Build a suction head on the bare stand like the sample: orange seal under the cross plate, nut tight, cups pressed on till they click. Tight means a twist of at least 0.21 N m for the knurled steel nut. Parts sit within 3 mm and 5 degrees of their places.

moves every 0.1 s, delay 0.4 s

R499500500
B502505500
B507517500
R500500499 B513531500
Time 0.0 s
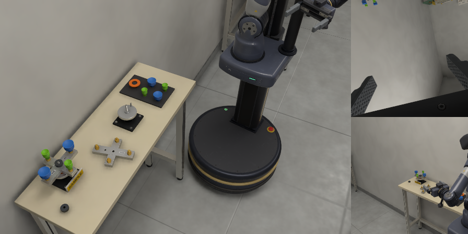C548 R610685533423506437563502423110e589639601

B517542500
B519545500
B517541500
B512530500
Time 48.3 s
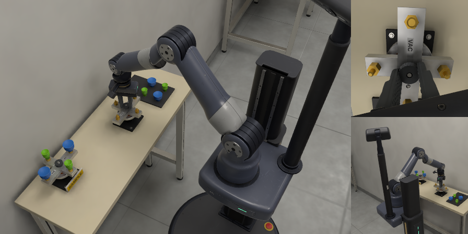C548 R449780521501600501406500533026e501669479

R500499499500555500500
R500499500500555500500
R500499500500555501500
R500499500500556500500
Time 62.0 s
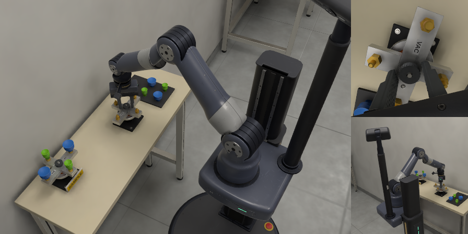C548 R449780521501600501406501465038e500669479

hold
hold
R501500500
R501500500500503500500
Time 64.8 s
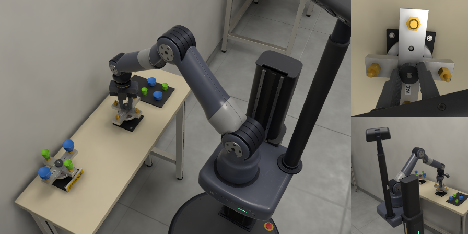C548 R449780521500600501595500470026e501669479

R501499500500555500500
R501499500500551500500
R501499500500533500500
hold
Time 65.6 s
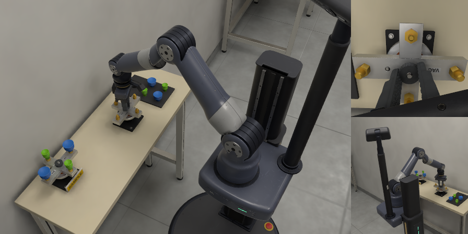C548 R449780521501600501483501402026e501669479

hold
hold
R500499499500500500500
hold
R500500499500496500500
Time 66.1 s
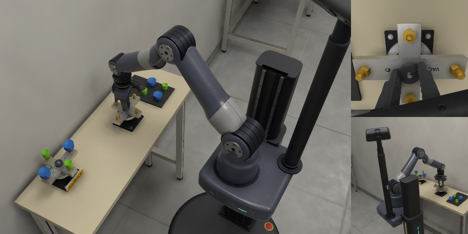C548 R449780521501600501483501402036e501669479

R501500499500489500500
R501500499500472500500
R501500499500454500500
R500500499500446500500
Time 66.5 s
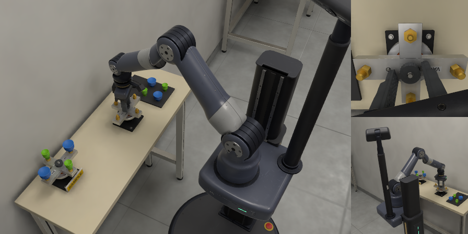C548 R449780521501600501485501401038e501669479

R500499499500446500500
R500499499500445500500
R501499499500444500500
R501499499500445500500
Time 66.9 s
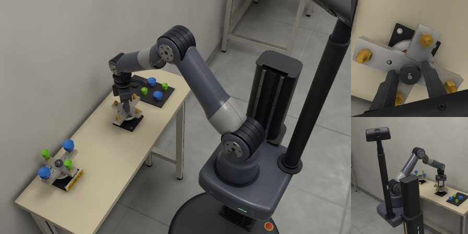C548 R449781521501600501543500410038e500669479

R501499500500444500500
R500500500500445500500
R500500499500446500500
R500499499500444500500
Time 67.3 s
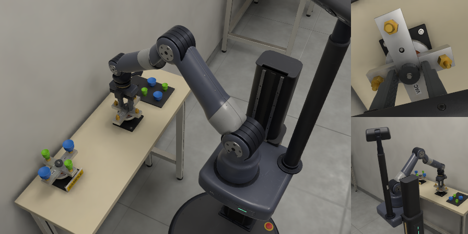C548 R449780521501600501596500471038e500669479

R501499499500444500500
R501499499500445500500
R501500499500445500500
R500500499500444500500
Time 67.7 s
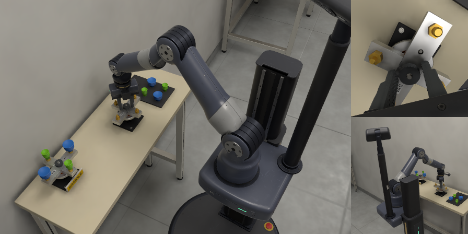C548 R449781521501600501586499552038e500669479

R500499499500444500500
R501499499500446500500
R501499500500445500500
R501500500500445500500
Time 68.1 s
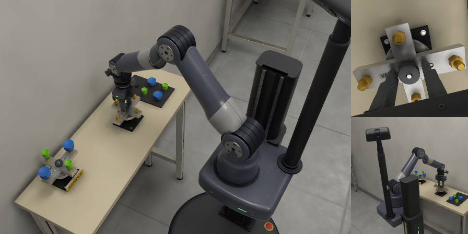C548 R449781521500600501519499598038e500669479

R500500499501445500500
R500499499501445500500
R500499499500444500500
R501499499500445500500
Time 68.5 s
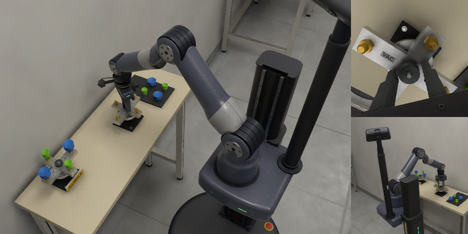C548 R449781521501600500440500580038e501669479

R501499499500445500500
R501499499500445500500
R500500500500448500500
R500500500500468500500
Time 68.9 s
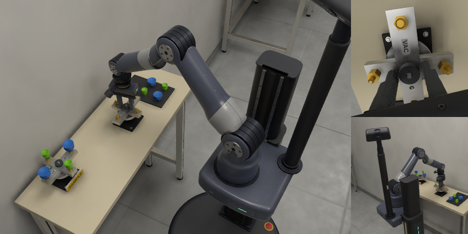C548 R449781521501600501400501509038e500669479

R501499499500489500500
R501499499
R500499499500500500462
hold
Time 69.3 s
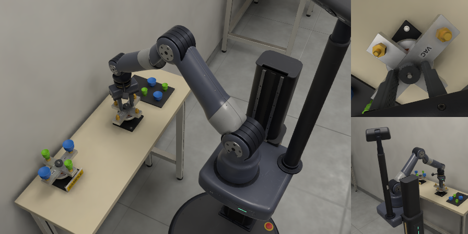C548 R449781521501600501417501444038e500670479

hold
hold
R501500499500504500500
R501500499500523500500
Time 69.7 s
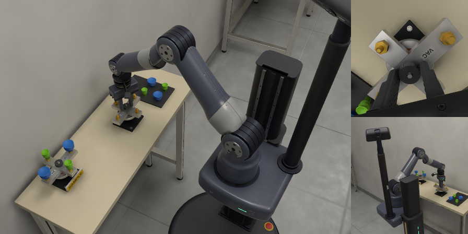C548 R449780521501600501418501442027e500669479

R501500499500543500500
R501500499500552500500
R501500499501554500500
R501500499501554500500
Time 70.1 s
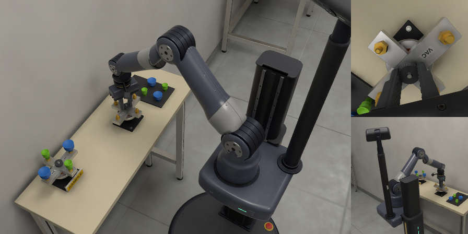C548 R449780521501600501411501455026e500669479

R501500499500554500500
R501499499500554500500
R501499499500554500500
R501499499500555500500
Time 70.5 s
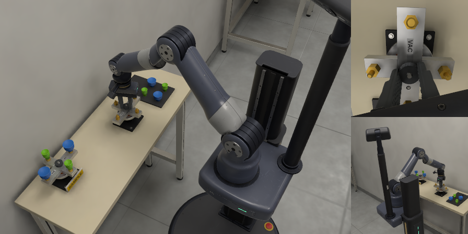C548 R449781521501600501405500533026e500669479

R500499499500554500500
R500499500500554500500
R500499500500555500500
R500499500500555500500
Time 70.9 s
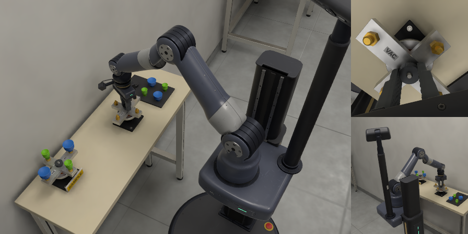C548 R449781521501600501459500591026e501669479

R500499500500554500500
R500499500500554500500
R501499500500555500500
R501499500500555500500
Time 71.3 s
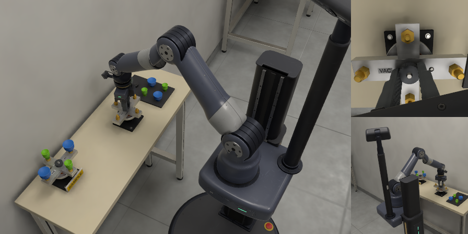C548 R449781521501600501539499592026e500669479

R501499500500554500500
R501499500500554500500
R501499500500554500500
R501499500500555500500
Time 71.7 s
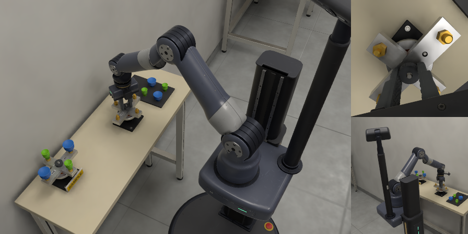C548 R449781521501600501594499535026e500669479

R501499500500555500500
R501499500500555500500
R501499500500551500500
R501499500500532500500
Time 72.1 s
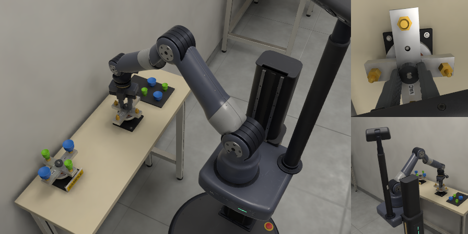C548 R449781521500600501590500456026e500669479

R501499500500513500500
hold
hold
R500499499501502500515
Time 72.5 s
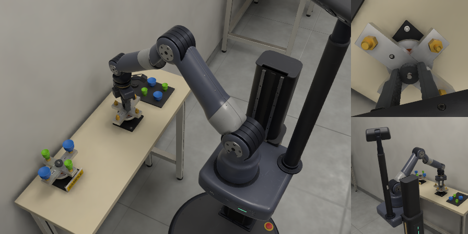C548 R449781521500600501543500410027e501669479

hold
R500499499500501500500
hold
R501498499
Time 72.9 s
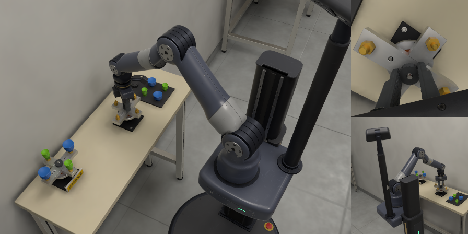C548 R449781521500600501541501409030e501669479

R501492499
R501486500
R504483502500497500500
R509484506501493499515
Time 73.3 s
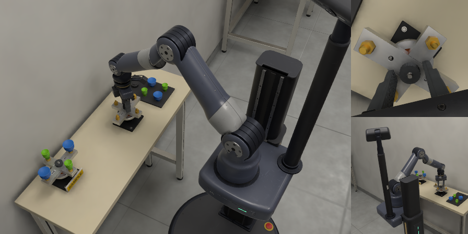C548 R449780521501600501540501408042e501669479

R518488512502483497500
R525492518503473496500
R530494522504467495500
R531496524505465495500
